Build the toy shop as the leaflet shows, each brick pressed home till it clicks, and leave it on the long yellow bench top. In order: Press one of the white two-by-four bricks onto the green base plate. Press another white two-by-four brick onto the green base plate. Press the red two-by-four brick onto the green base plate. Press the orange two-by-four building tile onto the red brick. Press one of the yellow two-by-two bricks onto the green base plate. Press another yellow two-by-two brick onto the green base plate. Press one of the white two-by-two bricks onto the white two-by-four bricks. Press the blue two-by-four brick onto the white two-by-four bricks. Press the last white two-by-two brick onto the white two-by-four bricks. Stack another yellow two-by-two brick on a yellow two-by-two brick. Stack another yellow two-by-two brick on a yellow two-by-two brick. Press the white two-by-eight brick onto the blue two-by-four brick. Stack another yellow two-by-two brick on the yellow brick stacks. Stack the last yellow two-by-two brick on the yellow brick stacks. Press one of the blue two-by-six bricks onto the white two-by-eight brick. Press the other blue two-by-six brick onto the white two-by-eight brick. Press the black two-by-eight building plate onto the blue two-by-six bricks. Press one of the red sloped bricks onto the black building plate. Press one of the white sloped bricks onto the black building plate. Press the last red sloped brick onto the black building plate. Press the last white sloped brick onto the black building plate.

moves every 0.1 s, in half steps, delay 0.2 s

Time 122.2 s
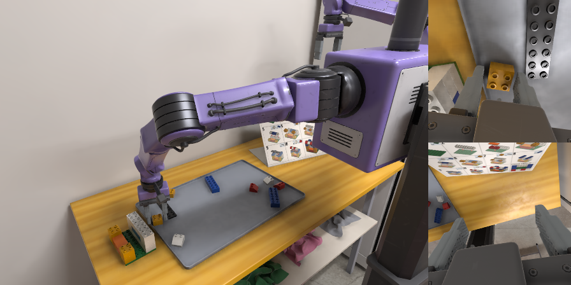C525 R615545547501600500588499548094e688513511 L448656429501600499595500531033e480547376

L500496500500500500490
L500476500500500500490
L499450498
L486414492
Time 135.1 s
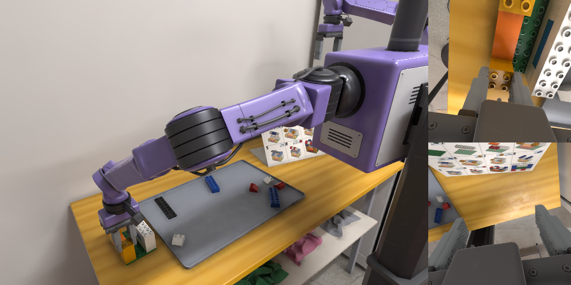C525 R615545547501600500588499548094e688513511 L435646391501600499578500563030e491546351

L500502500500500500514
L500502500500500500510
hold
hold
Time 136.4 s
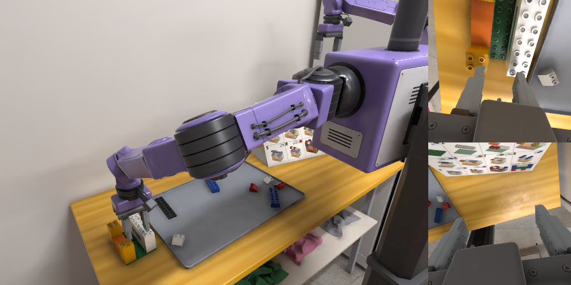C525 R615545547501600500588499548094e688513511 L448638399500600499583500556040e497545343

L639510577501526497500
L638512576502526499497
L639512577502526499500
L641510581502526499500
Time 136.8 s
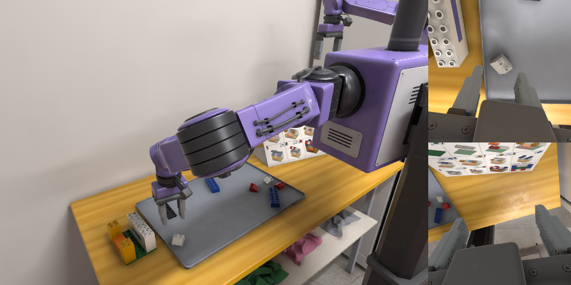C525 R615545548502600500588499548094e688513511 L471639412500600499591501542045e496545345

L640510579499526498500
L639510577499524498500
L638510576499526498500
L638510576502526499500
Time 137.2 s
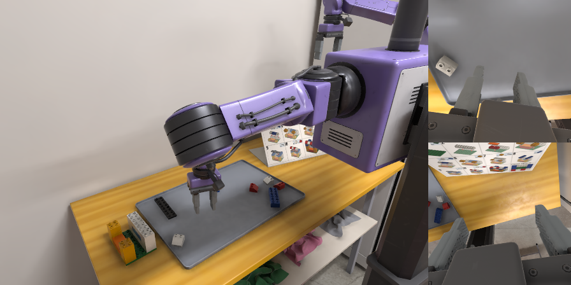C525 R615545547501600500588499548094e688513511 L491641424500600499595501530043e490545353

L638510573502526499500
L639510575502526499500
L639510575501526497500
L638512576499528498500e509524689
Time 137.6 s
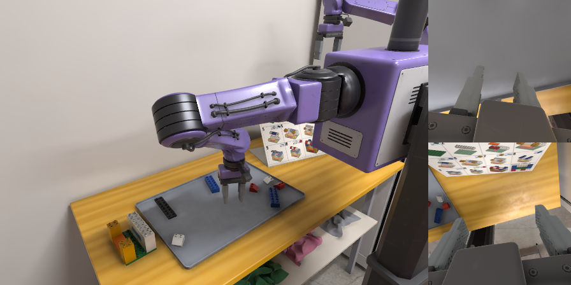C525 R615545547501600500588499548094e688513511 L517643439500600499599501513043e479547383

L635516575500528500500e530532681
L628524570502526499500e548538664
L601532555502518499500e548542620
L565538537e539536577
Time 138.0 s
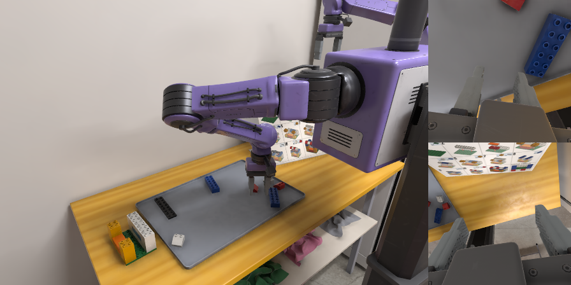C525 R615545548501600500588499548094e688513511 L540645452499600498600501497043e482552415

L530528520
L509516508
hold
hold
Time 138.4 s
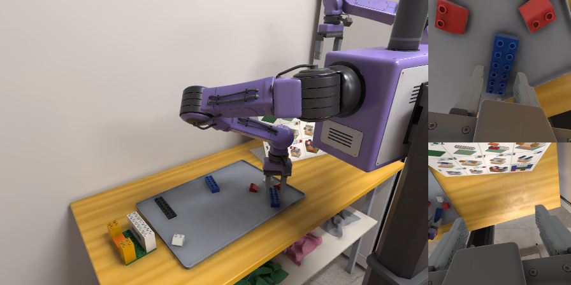C525 R615545548501600500588499548094e688513511 L552651458499600498600501491043e488557425

hold
L498514501
L497526499
L497536499
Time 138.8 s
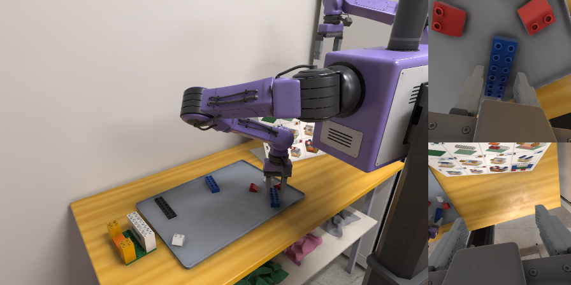C525 R615545548501600500588499548094e688513511 L552651458500600499600500491043e488557425

L499532498
L500520500
L501510502500500500460
L500502500500500500460
